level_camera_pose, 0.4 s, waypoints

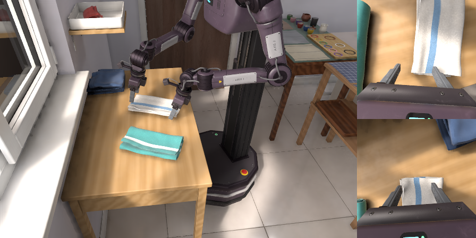R -216 750 1096, -22 97 4, 17 0 99, 74. L -19 779 1005, -33 94 9, 25 0 97, 81. Base. Camera 1577, 0 64 77, 100 0 0
R446687524478597504517500599074 L495695501467594509525500597081 B500500500

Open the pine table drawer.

R446686524480598502507500600070 L493694493467594509525500597076
